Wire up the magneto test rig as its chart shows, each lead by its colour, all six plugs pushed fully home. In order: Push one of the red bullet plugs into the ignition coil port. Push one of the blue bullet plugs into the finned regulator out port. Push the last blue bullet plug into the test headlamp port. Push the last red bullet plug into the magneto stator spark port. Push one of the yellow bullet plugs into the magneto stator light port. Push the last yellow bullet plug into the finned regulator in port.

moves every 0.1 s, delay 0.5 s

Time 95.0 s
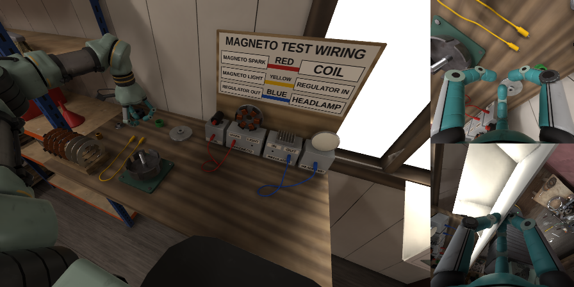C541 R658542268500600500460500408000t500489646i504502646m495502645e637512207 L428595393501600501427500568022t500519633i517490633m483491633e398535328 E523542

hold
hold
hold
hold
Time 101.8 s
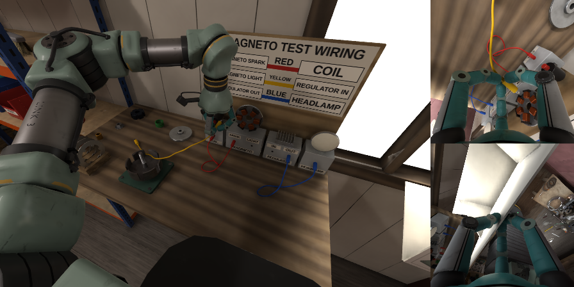C541 R658543268500600500460500408000t500489646i504502646m495502645e636512207 L508588363500600508437494578008t500513632i509495630m490492632e437527344 E523542

L528543520
L522532529500501499500
L515519530
L510510525
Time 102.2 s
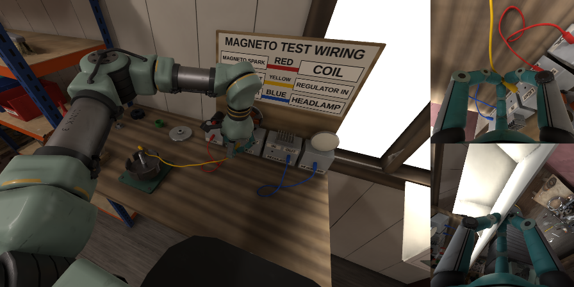C541 R658543268500600500460500408000t500489646i504502646m495502645e636512207 L522606357502600508439495579008t500513632i509495630m490492632e449537348 E523542

L505503516
L502500507501500499500
hold
hold
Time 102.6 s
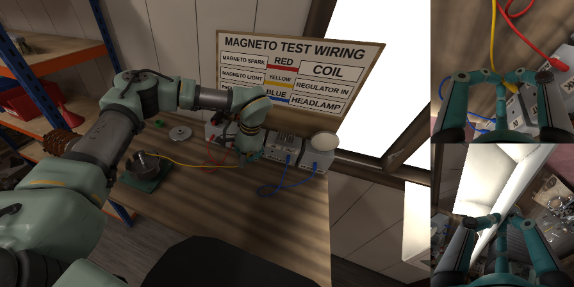C541 R658543268500600500460500408000t500489646i504502646m495502645e636512207 L529616365502600508440495580008t500513632i509495630m490492632e459546348 E523542

hold
hold
hold
L498499500
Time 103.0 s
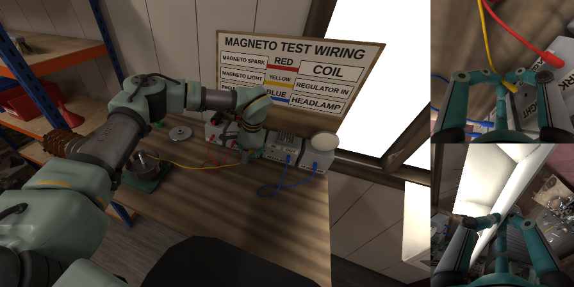C541 R658543268500600500460500408000t500489646i504502646m495502645e636512207 L531617369503600508440495580008t500513632i509495630m490492632e461547348 E523542

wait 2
L494491496
L491482492
L486471487
L482463484
L478455484
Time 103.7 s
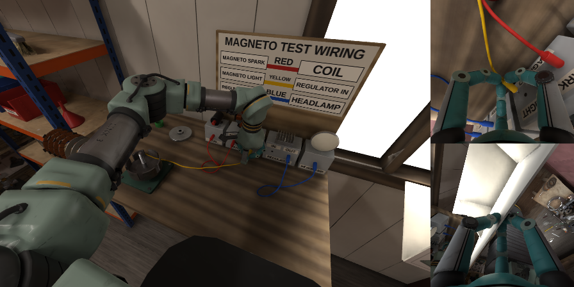C541 R658543268500600500460500408000t500489646i504502646m495502645e636512207 L531617369503600508440495580008t500513632i509495630m490492632e461547348 E523542

L475449485
L473445487
L472443488
L471442492
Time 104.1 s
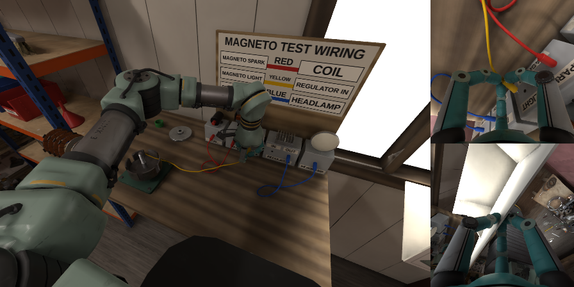C541 R658543268500600500460500408000t500489646i504502646m495502645e636512207 L527609365503600509440495580008t500513632i509495630m490492632e456542348 E523542

L471442495
L471441500
L470442502500500500500
L469442504
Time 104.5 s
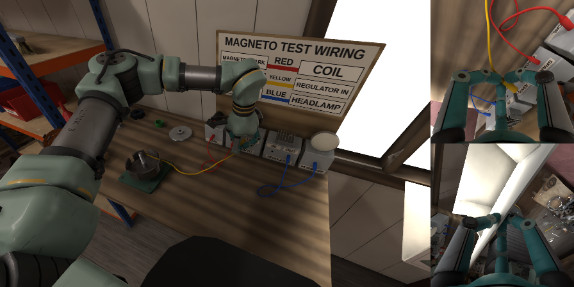C541 R658543268500600500460500408000t500489646i504502646m495502645e636512207 L519591361504600509440495580008t500513632i509495630m490492632e447532346 E523542

L467443505501500500500
L465444506
L464446506502500499500
L462448506
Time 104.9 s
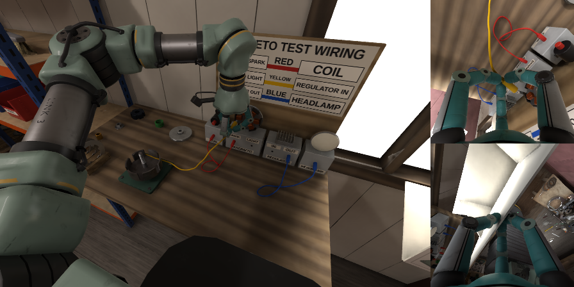C541 R658543268500600500460500408000t500489646i504502646m495502645e636512207 L511575361504600509440495580008t500513632i509495630m490492632e439521342 E523542

L461449506502500499500
L458451507
L456453508502500500500
L454455508
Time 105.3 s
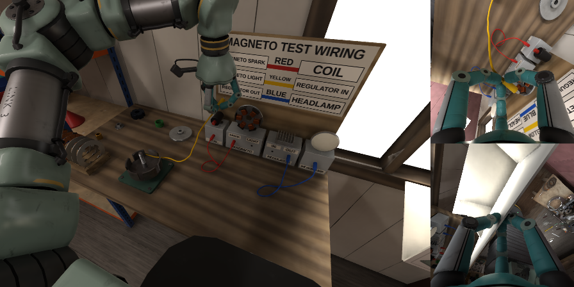C541 R658543268500600500460500408000t500489646i504502646m495502645e636512207 L501557363504599510440495580008t500513632i509495630m490492632e431511337 E523542

L453455507502500500500
L454454506
L456452506502500499500
L459450505
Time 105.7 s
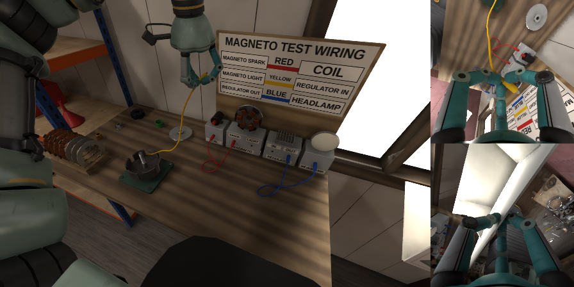C541 R658543268500600500460500408000t500489646i504502646m495502645e636512207 L486540366505599512440494580008t500513632i509495630m490492632e424504330 E523542

L461448503
L465447501501500500500
L469447499502500500500
L474450498
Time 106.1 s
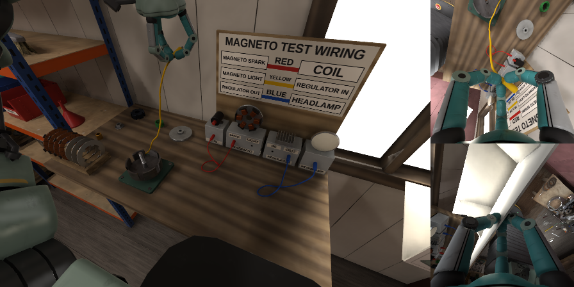C541 R658543268500600500460500408000t500489646i504502646m495502645e637512207 L474527368506599513440493580008t500513632i509495630m490492632e418497322 E523542

L479456498
L484464498501500500500
L488473498
L492483498
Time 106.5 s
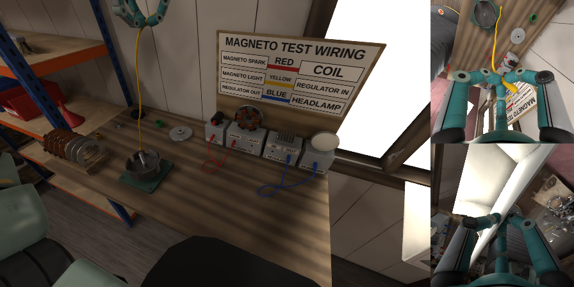C541 R658543268500600500460500408000t500489646i504502646m495502645e637512207 L462510369507599514440493580008t500513632i509495630m490492632e419488314 E523542

hold
hold
hold
hold
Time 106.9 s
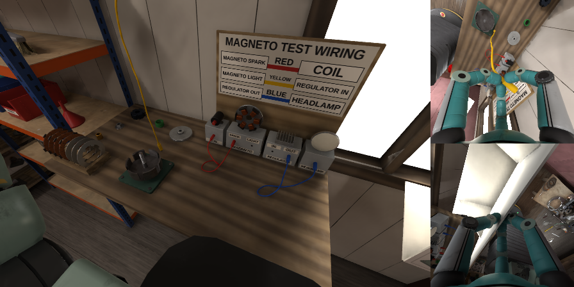C541 R658543268500600500460500408000t500489646i504502646m495502645e636512207 L457498369507599516440492580008t500513632i509495630m490492632e426481309 E523542

hold
hold
L498500499
hold
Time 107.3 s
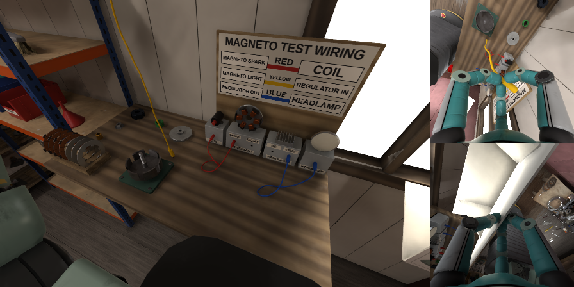C541 R658543268500600500460500408000t500489646i504502646m495502645e636512207 L456496369507599516440491580008t500513632i509495630m490492632e427479308 E523542

hold
hold
hold
hold
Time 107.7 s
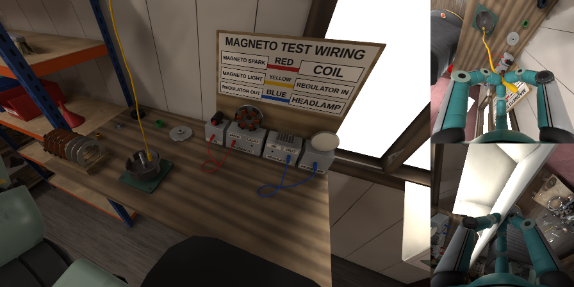C541 R658543268500600500460500408000t500489646i504502646m495502645e636512207 L456496369507599516440491580008t500513632i509495630m490492632e427479308 E523542

hold
hold
hold
hold
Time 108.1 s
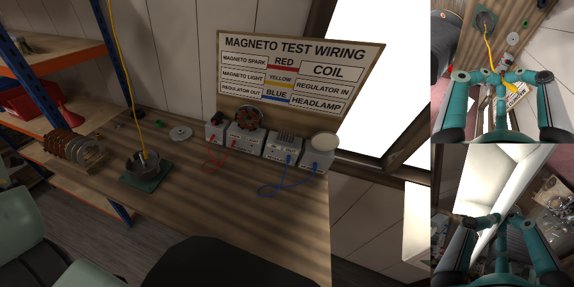C541 R658543268500600500460500408000t500489646i504502646m495502645e636512207 L456496369507599516440491580008t500513632i509495630m490492632e427480308 E523542

hold
hold
hold
hold
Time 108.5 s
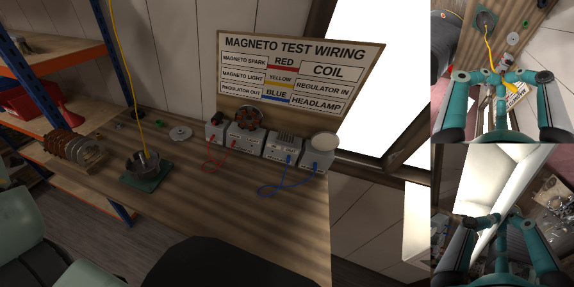C541 R658543268500600500460500408000t500489646i504502646m495502645e636512207 L456496369507599516440491580008t500513632i509495630m490492632e427480308 E523542

hold
hold
hold
hold
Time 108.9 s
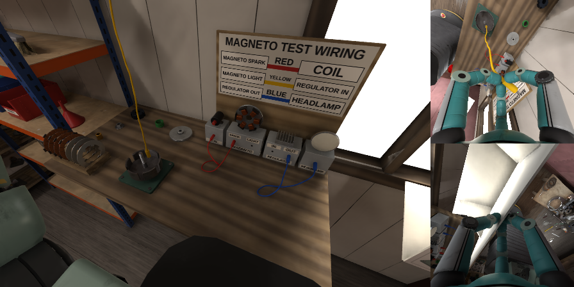C541 R658543268500600500460500408000t500489646i504502646m495502645e636512207 L456496369507599516440491580008t500513632i509495630m490492632e427480308 E523542

hold
hold
hold
hold
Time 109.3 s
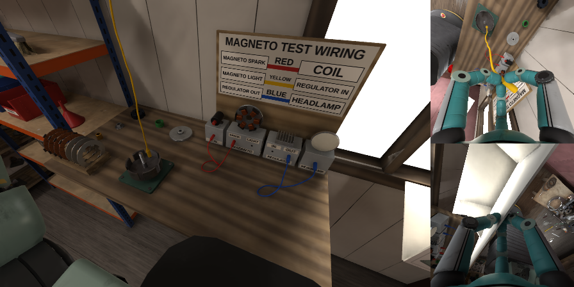C541 R658543268500600500460500408000t500489646i504502646m495502645e636512207 L456496369507599516440491580008t500513632i509495630m490492632e427480308 E523542

hold
hold
hold
hold
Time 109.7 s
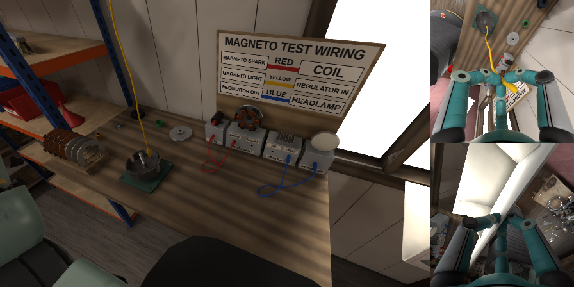C541 R658543268500600500460500408000t500489646i504502646m495502645e636512207 L456496369507599516440491580008t500513632i509495630m490492632e427480308 E523542

hold
hold
L500499498
L502500496
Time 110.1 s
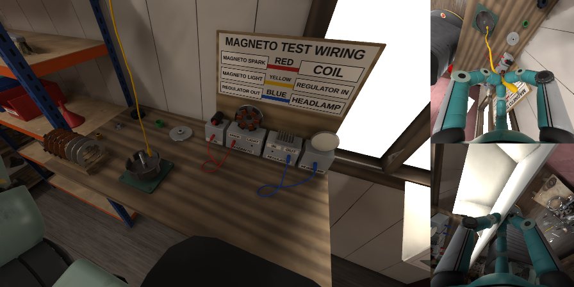C541 R658543268500600500460500408000t500489646i504502646m495502645e636512207 L456496369507599516440491580008t500513632i509495630m490492632e427480308 E523542

L508499494
L513499491
L519499487
L525500483
L531500480
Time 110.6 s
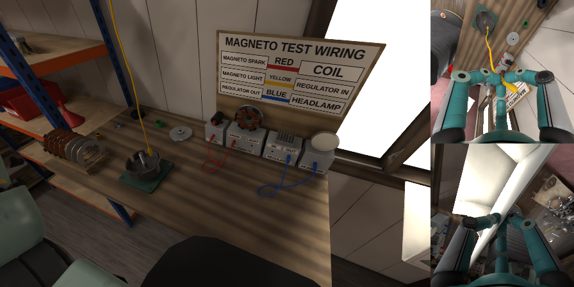C541 R658543268500600500460500408000t500489646i504502646m495502645e636512207 L456496368507599516440491580008t500513632i509495630m490492632e427480308 E523542

L537499477
L544499473
L550499469
L557499465
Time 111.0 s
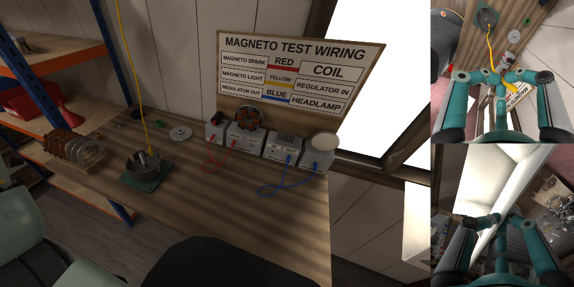C541 R658543268500600500460500408000t500489646i504502646m495502645e636512207 L462496365507599516440491580008t500513632i509495630m490492632e427479307 E523542

L562499462
L565499461
L565499460
L562500462
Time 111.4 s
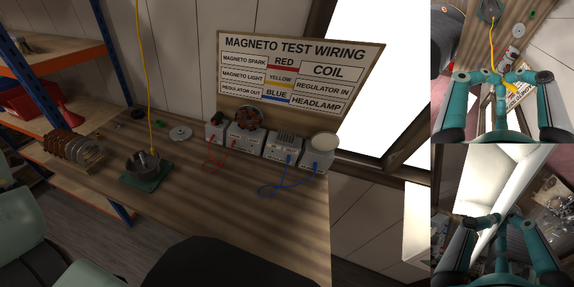C541 R658543268500600500460500408000t500489646i504502646m495502645e636512207 L476496357507599516440491579008t500513632i509495630m490492632e430478307 E523542

L557500464
L551501468
L545503471
L539507475
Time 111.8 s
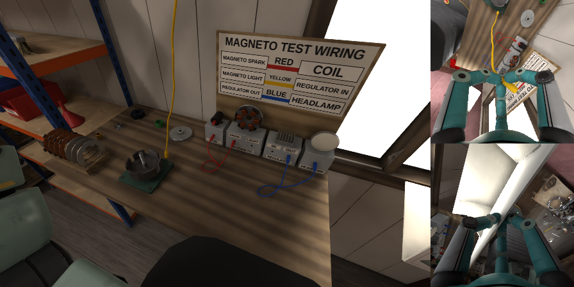C541 R658543268500600500460500408000t500489646i504502646m495502645e636512207 L499496344506599516440491579008t500513632i509495630m490492632e440476308 E523542

L533510479
L526513484
L520515487
L513518491
